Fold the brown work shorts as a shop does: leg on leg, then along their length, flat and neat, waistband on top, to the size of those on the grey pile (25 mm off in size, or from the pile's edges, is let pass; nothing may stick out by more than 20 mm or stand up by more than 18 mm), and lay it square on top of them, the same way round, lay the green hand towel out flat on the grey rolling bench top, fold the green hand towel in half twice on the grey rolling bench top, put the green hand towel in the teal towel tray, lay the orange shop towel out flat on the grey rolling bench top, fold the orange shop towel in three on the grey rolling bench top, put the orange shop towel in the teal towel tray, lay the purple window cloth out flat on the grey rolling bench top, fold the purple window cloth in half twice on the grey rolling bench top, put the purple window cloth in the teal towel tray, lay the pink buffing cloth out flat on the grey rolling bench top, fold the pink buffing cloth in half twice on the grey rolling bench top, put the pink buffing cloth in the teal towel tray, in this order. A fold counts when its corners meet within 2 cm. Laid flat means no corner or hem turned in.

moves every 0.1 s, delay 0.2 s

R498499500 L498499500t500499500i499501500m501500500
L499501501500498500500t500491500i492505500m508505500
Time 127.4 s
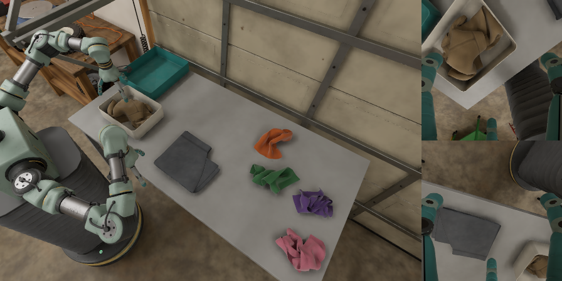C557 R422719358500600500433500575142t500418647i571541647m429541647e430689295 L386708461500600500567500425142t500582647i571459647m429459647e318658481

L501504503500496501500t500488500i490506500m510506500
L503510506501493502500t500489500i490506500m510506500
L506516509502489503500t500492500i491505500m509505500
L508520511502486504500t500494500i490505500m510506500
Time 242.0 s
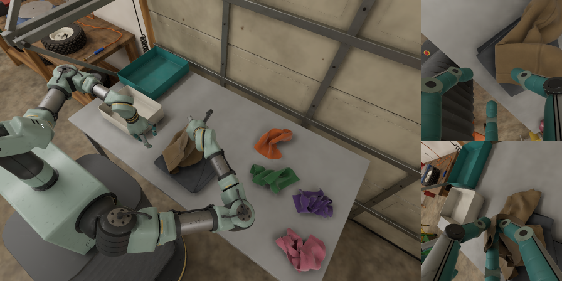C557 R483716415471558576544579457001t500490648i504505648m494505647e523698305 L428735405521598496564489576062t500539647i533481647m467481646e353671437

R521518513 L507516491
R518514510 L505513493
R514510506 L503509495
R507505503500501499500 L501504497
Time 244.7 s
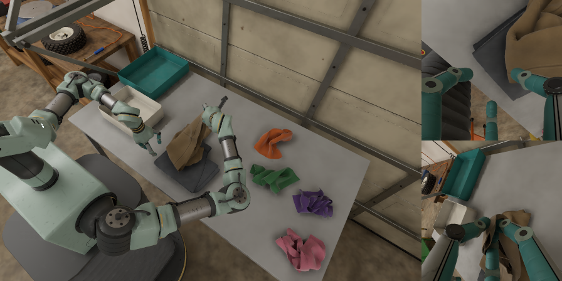C557 R497713433472558576544578457001t500490648i504505648m494505647e520692320 L432744401522598496564489576062t500539647i533481647m467481646e358677436

R500496500
hold
hold
hold
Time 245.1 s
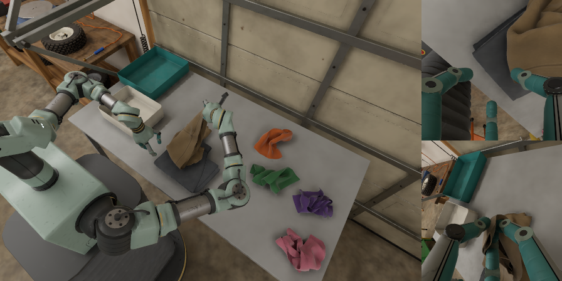C557 R497711435472558576544578457001t500490648i504505648m494505647e520691321 L431744401522598496564489576062t500539647i533481647m467481646e358677436

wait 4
L505501496503501499500t500504500i504498500m496498500
L512505492505502499500
L519510487509503498500m496498500
L524515485512504497500i502499500
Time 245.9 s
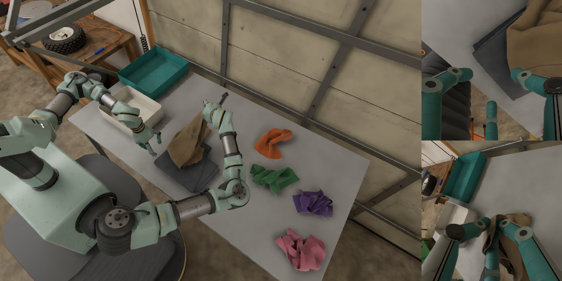C557 R497711435472558576544578457001t500490648i504505648m494505647e520691321 L433744400522597498564487576065t500541647i535480647m465480646e361677436

L528519483515505495500t500501500
L529522483516506495500
L527524484517506495500
L525525485516506495500e552496481
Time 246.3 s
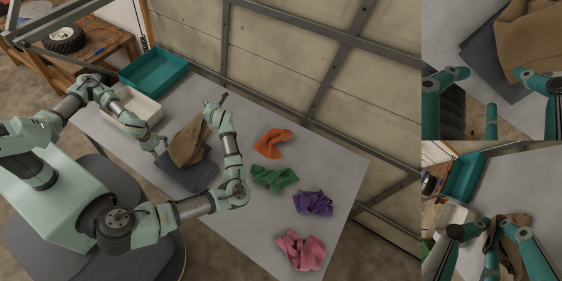C557 R497711435472558576544578457001t500490648i504505648m494505647e520691321 L440749396525596509567476570070t500543647i537479647m463478646e372680434

L521524489512504496500e547488482
L519522492e537490484
L516524496502501499500e522504488
Re500499503 L513525497
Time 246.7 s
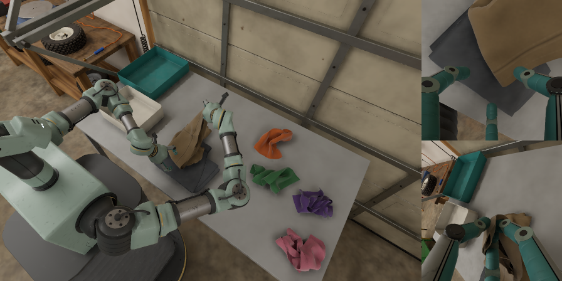C557 R497711435472558576544578457001t500490648i504505648m494505647e520691321 L451759392532591526570459559071t500543647i537479647m462478646e394679426

L509522499e508513492
L506516500
L504511501
L501510500e503506497
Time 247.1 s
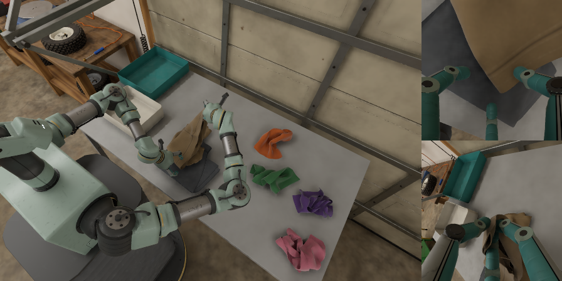C557 R497711435472558576544578457001t500490648i504505648m494505647e520690321 L457768391533591527570458558071t500543647i537479647m462478646e398683423

L500507500
L499505500
hold
hold
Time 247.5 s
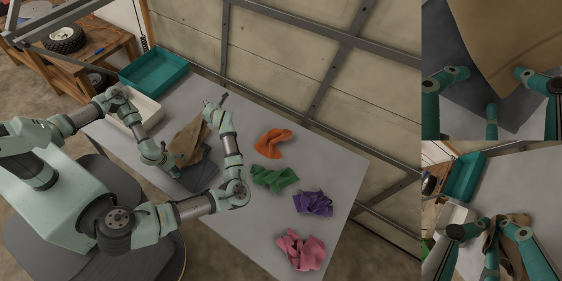C557 R497711435472558576544578457001t500490648i504505648m494505647e520690321 L458772391533591527570458558071t500544647i537479646m462479646e399685422

hold
L499500500
Li501498500
hold
Lt500496500i497501500m503501500
L500500501t500488500i490505500m510505500
L502500501t500488500m510506500
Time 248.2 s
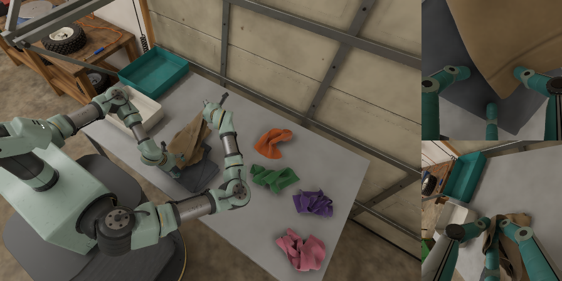C557 R497711435472558576544578457001t500490648i504505648m494505647e520690321 L458772391533591527570458558070t500543647i537479646m463479646e399685422

L503500502t500487500i490505500m510506500
L503499502t500498500i498501500m502501500
L502499502t500494498i494504498m506503498
L502499502t500491497i489506497m511506497
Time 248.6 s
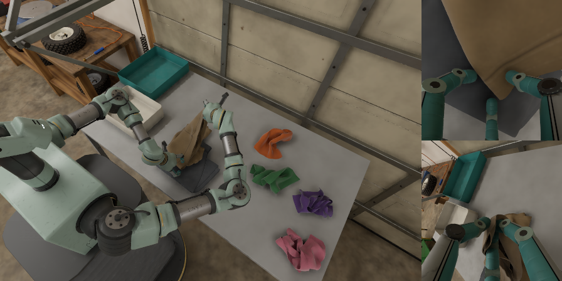C557 R497711435472558576544578457001t500490648i504505648m494505647e520690321 L459773392533591527570458558045t500529647i527484646m473485646e399685422

L501499502
L501499502
L502499502t500496500i495503499m505503499
L503499501i498501500m502501500
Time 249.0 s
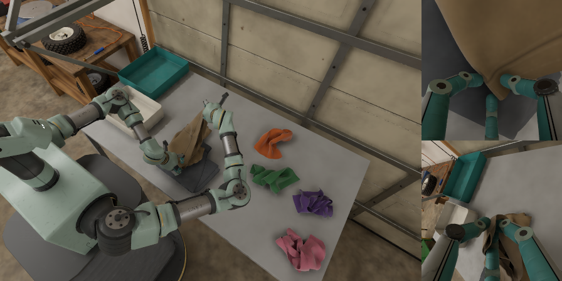C557 R497711435472558576544578457001t500490648i504505648m494505647e520690321 L460773393533591527570458558025t500521644i518490644m483490644e399685422

L503499501t500499501i500500501m500500501
L502499502m498499501
Lt500501501i502499501m498499501
Li502499501m498499501
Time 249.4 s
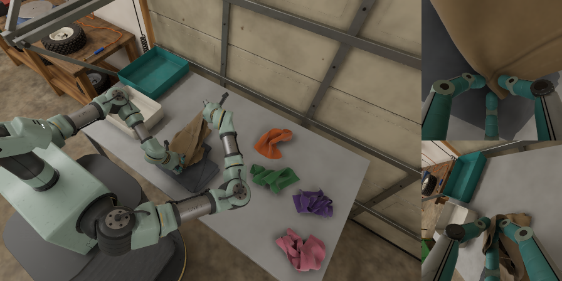C557 R497711435472558576544578457001t500490648i504505648m494505647e520690321 L461773393533591527570458558022t500519645i516490644m484491644e399685421

Lt500501501
Li502499501m498499501
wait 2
Li501500501
L499499500499500502500e503496499
L499499500497500504500
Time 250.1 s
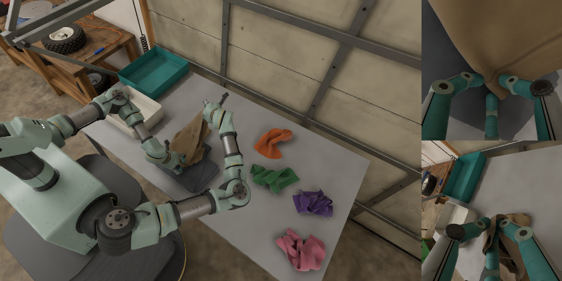C557 R497711435472558576544578457001t500490648i504505648m494505647e520690321 L462773394533591527570458558027t500520646i519489646m481489646e399685422

L500498501496500506500
L500499501494499508500
L500499501494500508500
L500500501493500509500
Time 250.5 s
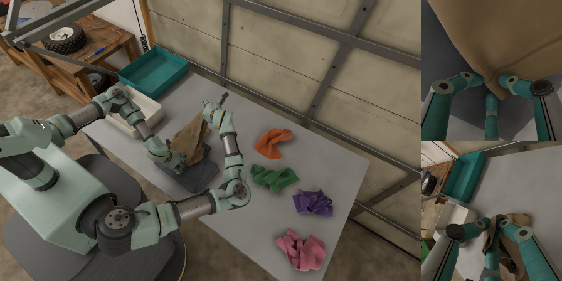C557 R497711435472558577544578457001t500490648i504505648m494505647e520690321 L462773394528593523572464559027t500520646i519489646m481489646e400684421

L500500501493500508500
L500500501493500508500
L500500500493500508500
L500499500493500508500
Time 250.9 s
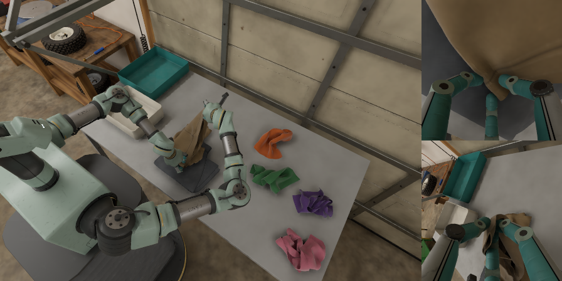C557 R497711435472558576544578457001t500490648i504505648m494505647e520690321 L462774394516598514575478562027t500520646i519489646m481489646e401682421

L500499500495500507500
L499499500497500504500
hold
hold
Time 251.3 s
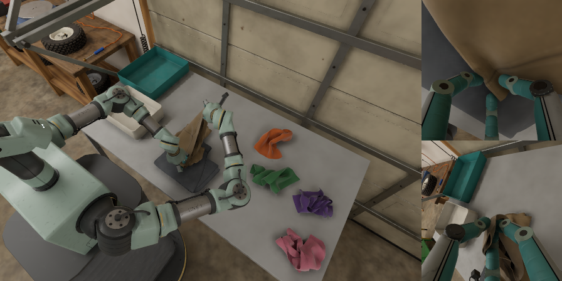C557 R497711435472558576544578457001t500490648i504505648m494505647e520690321 L462774394508599507577489563027t500520646i520489646m481489646e403682420

hold
Li499500499m501500500
Lt500497499i494503498m505503499
Lt500494498i491505496m508505497
Lt500494498m508504497
Lt500495499i494503498m506503498
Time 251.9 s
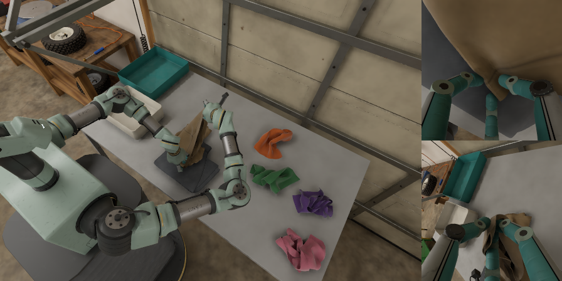C557 R497711435472558576544578457001t500490648i504505648m494505647e520690320 L462774394508599507577490563025t500519646i518489646m482490645e403682420

Li496502499m504502499
Lt500497499
Lt500497499i497502499m503502499
Lt500497499
